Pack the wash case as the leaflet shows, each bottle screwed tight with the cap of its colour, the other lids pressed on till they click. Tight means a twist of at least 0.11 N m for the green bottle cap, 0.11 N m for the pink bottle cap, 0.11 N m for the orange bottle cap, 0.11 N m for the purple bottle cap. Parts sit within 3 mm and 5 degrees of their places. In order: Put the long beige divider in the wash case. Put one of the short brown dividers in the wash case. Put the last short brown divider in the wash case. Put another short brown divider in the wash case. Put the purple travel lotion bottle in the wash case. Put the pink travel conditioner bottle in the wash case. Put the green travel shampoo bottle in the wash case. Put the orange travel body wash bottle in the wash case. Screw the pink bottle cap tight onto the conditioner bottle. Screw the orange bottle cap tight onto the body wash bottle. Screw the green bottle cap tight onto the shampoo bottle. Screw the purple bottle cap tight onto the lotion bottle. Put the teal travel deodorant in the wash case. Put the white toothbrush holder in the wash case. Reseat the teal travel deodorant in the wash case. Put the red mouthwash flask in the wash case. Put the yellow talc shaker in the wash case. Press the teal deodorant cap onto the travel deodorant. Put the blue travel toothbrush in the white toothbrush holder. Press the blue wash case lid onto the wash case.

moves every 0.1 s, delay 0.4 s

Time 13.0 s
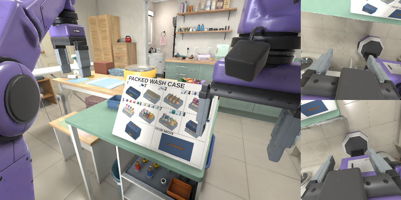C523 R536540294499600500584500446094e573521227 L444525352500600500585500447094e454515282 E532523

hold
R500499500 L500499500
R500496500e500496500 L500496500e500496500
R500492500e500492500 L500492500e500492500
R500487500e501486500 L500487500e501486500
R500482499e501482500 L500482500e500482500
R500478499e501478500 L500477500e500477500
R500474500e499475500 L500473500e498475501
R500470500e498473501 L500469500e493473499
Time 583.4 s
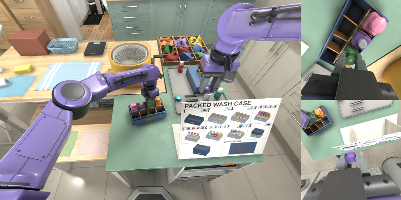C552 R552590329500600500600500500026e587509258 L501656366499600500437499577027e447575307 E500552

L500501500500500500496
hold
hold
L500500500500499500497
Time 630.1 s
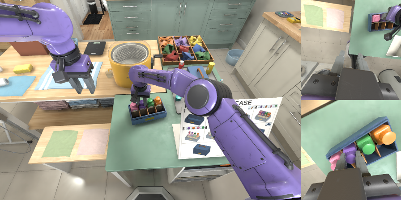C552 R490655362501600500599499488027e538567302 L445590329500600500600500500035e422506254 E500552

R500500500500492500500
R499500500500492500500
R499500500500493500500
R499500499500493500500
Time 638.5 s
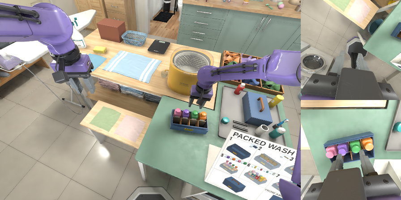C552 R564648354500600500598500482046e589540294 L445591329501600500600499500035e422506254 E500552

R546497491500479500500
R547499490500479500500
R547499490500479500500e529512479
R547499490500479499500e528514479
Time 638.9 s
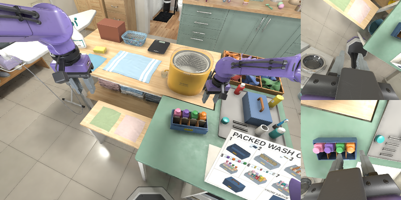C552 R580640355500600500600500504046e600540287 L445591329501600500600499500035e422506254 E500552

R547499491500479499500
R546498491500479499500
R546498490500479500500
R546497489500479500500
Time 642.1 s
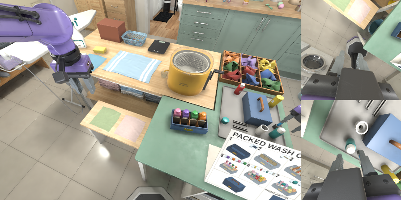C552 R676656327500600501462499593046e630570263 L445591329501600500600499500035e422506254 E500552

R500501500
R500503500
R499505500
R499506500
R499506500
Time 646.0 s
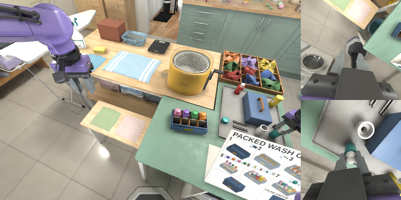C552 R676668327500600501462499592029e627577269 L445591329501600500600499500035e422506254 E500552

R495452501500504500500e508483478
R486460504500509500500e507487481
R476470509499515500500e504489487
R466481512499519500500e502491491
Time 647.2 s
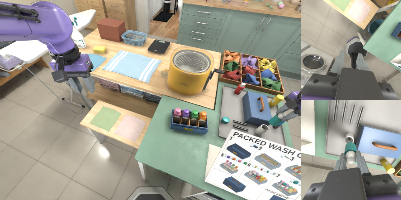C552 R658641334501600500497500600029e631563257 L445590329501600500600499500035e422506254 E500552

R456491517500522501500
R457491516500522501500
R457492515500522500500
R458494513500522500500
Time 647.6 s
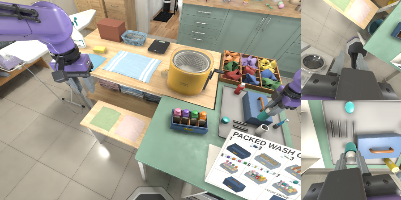C552 R644638339501600500523500597029e629558260 L445590329501600500600499500035e422506254 E500552

R458497512501521500500e488487515
R459499511501521501500e487489515
R460500511500521501500e486489516
R459499511500522500500e483488518
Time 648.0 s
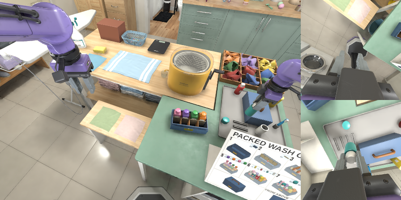C552 R629636345501600500547500588029e626553265 L445590329501600500600499500035e422506254 E500552

R458498511500522500500e481487518
R457499509500522500500
R458499508500521500500
R459499507500521501500
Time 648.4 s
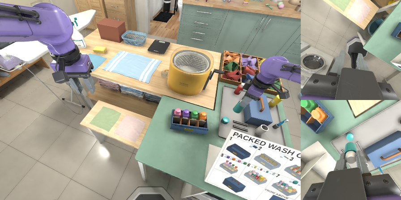C552 R615635349501600500568499573029e621549271 L445591329501600500600499500035e422506254 E500552

R459500507500521500500
R459500508501522501500
R459500510501522500500
R460499509500522500500e475493516
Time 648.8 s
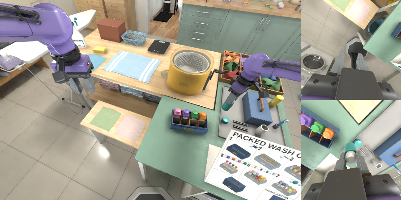C552 R601635352501600500585499553029e614544278 L445591329501600500600499500035e422506254 E500552

R460499507500521500500
R462500502500521501500
R465501496500521501500
R469502490500522501500
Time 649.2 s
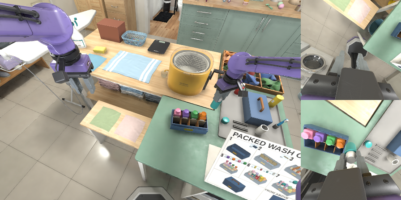C552 R587635355501600500596499529029e605540284 L445591329501600500600499500035e422506254 E500552

R473502486500522500500
R473503483500522500500
R473503483500521500500
R472503483500521500500
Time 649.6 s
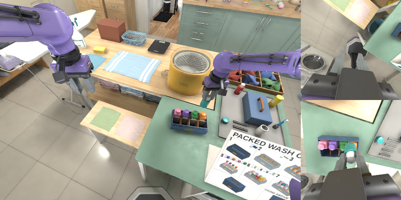C552 R573635356501600500600499504029e596537288 L445591329501600500600499500035e422506254 E500552

R472504483500521500500e479489499
R475509483500521500500e480492501
R477515484500519500500
R483525486500515500500
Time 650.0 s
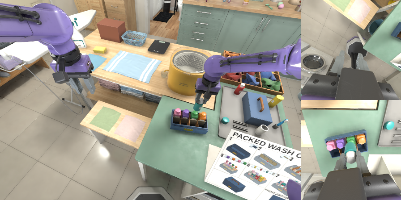C552 R564636351501600500597499477029e589532288 L445591329501600500600499500035e422506254 E500552

R489533488500510500500
R494533491500507500500
R497527494500504501500
R498516496
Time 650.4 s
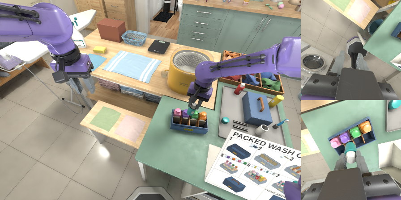C552 R555639346501600500589499454029e582529289 L445591329501600500600499500035e422506254 E500552

R499508498
hold
hold
hold
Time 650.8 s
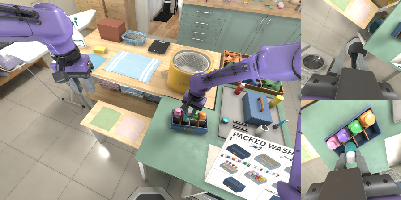C552 R552650342501600499584499445029e576532292 L445591329501600500600499500035e422506254 E500552

hold
R501500500
R501501500500501500500
R501503500
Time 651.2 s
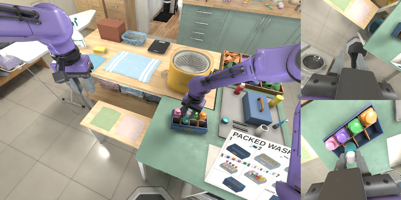C552 R551652342500600499583500445029e576533293 L445591329501600500600499500035e422506254 E500552

R500504500
R500505500
R500506500
R501506500
R501507500
R501506500
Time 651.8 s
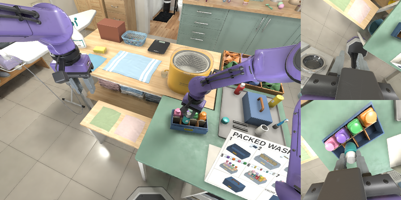C552 R552653342500600499583500444029e576534294 L445591329501600500600499500035e422506254 E500552

R501507500
R500506500
R500506500
R500506500
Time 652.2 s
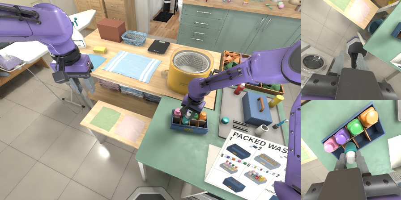C552 R552655342500600499583500444029e576535295 L445591329501600500600499500035e422506254 E500552

R501506499
R501506499
R502506499
R501506500
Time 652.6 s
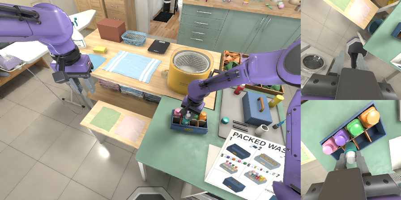C552 R552657342500600499583500444029e575536296 L445591329501600500600499500035e422506254 E500552

R501507500
R500507500
R500507500e500505503
R500506500e500505502
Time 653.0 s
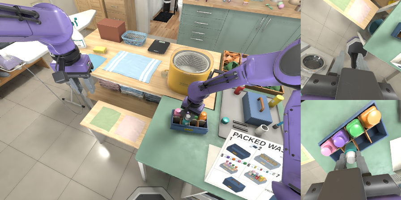C552 R552660342500600499583500444029e575538296 L445591329501600500600499500035e422506254 E500552

R500506500e500505502
R499506500e499505502
R499506500e499504503
R499506500e499504503
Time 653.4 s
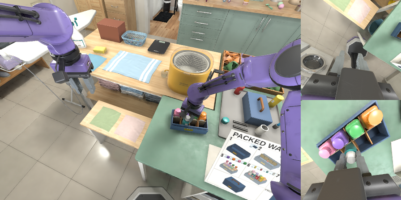C552 R553662342500600499583500444029e574540297 L445591329501600500600499500035e422506254 E500552

R499506500e498504503
R500506500e498505502
R500506500e498505502
R500507500e499505502
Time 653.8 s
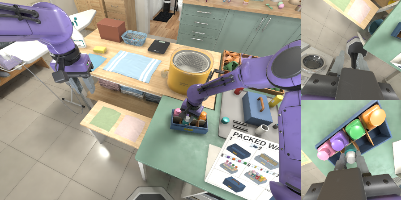C552 R552664342500600499583500444029e574541298 L445590329501600500600499500035e422506254 E500552

R500507500e499505503
R500506500e499505503
R500505500e499504502
R500500500
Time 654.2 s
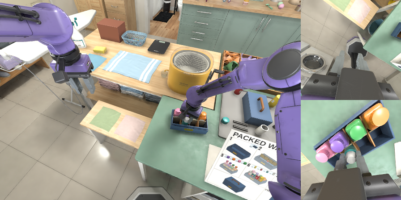C552 R552666342500600499583500444029e574543299 L445590329501600500600499500035e422506254 E500552

hold
hold
hold
hold
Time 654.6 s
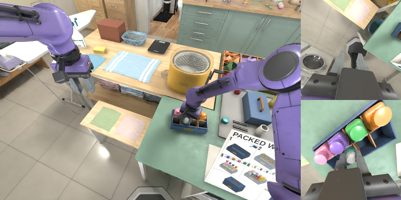C552 R552668342500600499583499444029e573544300 L445591329501600500600499500035e422506254 E500552

hold
R500500499500500499515
R500500500500500499507
hold
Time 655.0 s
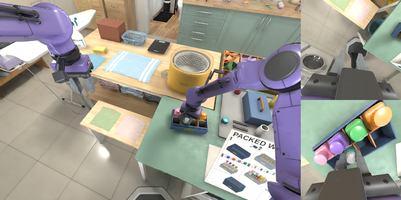C552 R552668342500600499583500444029e574544300 L445590329501600500600499500035e422506254 E500552

hold
hold
hold
R500493499
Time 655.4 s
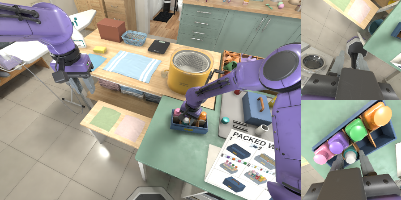C552 R552668342501600499583499444036e573544300 L445590329501600500600499500035e422506254 E500552

R500484499
R501472500
R502464501
R508461505500499501500
R516462511500498500500
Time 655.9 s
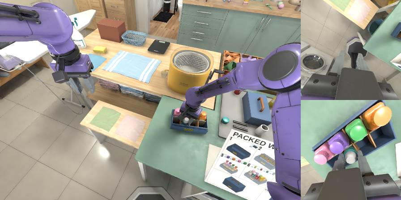C552 R552667342501600499583499444036e573543300 L445590329501600500600499500035e422506254 E500552

R527469519500496500500
R535476526500495500500
R541482530500494500500e530510497
R543485530500494500500
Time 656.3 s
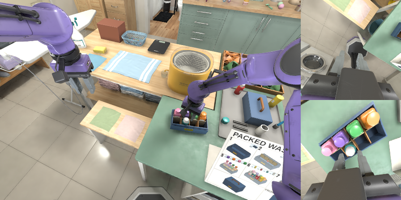C552 R553656343501600500583499444036e575536295 L445590329501600500600499500035e422506254 E500552

R546487524500494500500
R548489516500494499500
R551493504500495499500
R554496494500496499500
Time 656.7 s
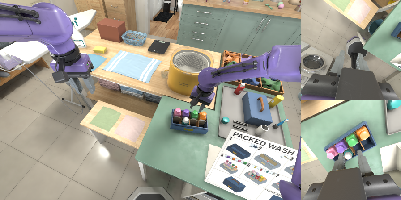C552 R564647350500600500586500449036e584535292 L445590329501600500600499500035e422506254 E500552

R555499489500496500500e533504482
R556500488500496500500e533506482
R555501489500496500500e531508482
R555501489500496499500e527508483
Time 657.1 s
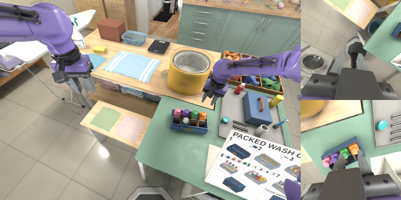C552 R580643357501600500589500455036e593538290 L445591329501600500600499500035e422506254 E500552

R553500490500496499500e525509483
R552499488500496500500
R552501486500496500500
R552504483500496500500
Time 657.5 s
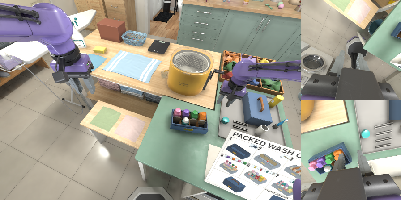C552 R599643353500600500591500459036e604540284 L445591329501600500600499500035e422506254 E500552

R552507481500496499500
R550509480500496499500
R550510479500496499500e520516481
R550510478500496500500e520517481
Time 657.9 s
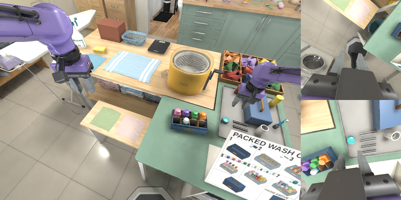C552 R617643349500600500593500464036e613543278 L445591329501600500600499500035e422506254 E500552

R550510477500496500500e519519482
R548512478500497500500e515518485
R541518481e511520491
R533524485500498499500e508520497
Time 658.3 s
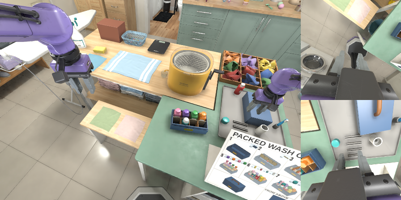C552 R635646342501600500595499469036e620547272 L445591329501600500600499500035e422506254 E500552

R522525490
R515522493
R508514497
hold
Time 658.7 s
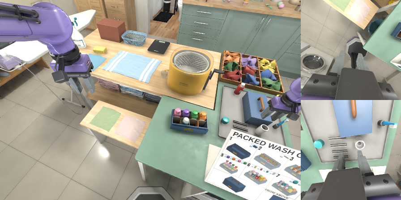C552 R651650335500600501596500472036e625554266 L445590329501600500600499500035e422506254 E500552

hold
hold
R499500499500500500516
R499501500
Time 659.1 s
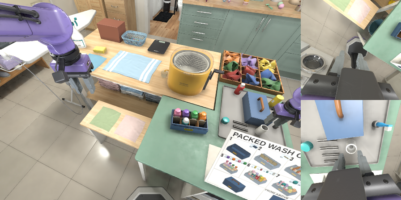C552 R658658332501600500596499474036e627559267 L445590329501600500600499500035e422506254 E500552

R500503500
R500504500
R500506500
R500506500
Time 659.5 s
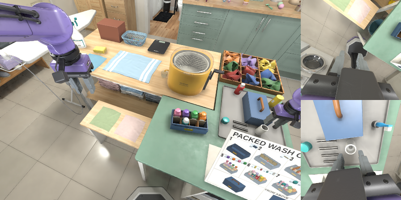C552 R658658332501600500596499474051e627559267 L445590329501600500600499500035e422506254 E500552

R500507500
R499507500
R499507500
R499507500
